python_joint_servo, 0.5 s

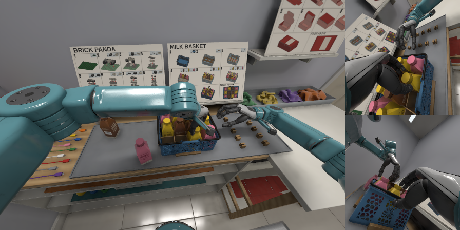R joints 42 58 -38 67 161 -82 -92, 483 -302 134, 5 84 -55, 24 52 82, 44, tips 15 17 124, 21 76 126, 4 76 125. L joints 101 -2 -92 94 59 -65 56, 449 -163 155, 3 0 -100, -68 73 -2, 45, tips 15 -17 124, 21 -77 125, 4 -77 125. Torso joints 255. Camera 170 -14 514, 71 -13 -69, -18 -98 0
right.servo_j([0.733, 1.017, -0.663, 1.176, 2.806, -1.430, -1.600])
right.gripper.move(0.044)
right.move_thumb(0.015, 0.017, 0.124)
right.move_index(0.021, 0.076, 0.126)
right.move_middle(0.004, 0.076, 0.125)
left.servo_j([1.756, -0.030, -1.599, 1.640, 1.034, -1.140, 0.969])
left.gripper.move(0.045)
left.move_thumb(0.015, -0.017, 0.124)
left.move_index(0.021, -0.077, 0.125)
left.move_middle(0.004, -0.077, 0.125)
torso.move(0.255)

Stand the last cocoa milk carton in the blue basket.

right.servo_j([0.733, 1.015, -0.664, 1.173, 2.805, -1.431, -1.601])
right.move_index(0.021, 0.076, 0.125)
left.servo_j([1.813, 0.117, -1.509, 1.707, 1.174, -1.166, 0.817])
left.gripper.move(0.047)
left.move_thumb(0.015, -0.016, 0.124)
left.move_index(0.021, -0.078, 0.125)
left.move_middle(0.004, -0.078, 0.125)
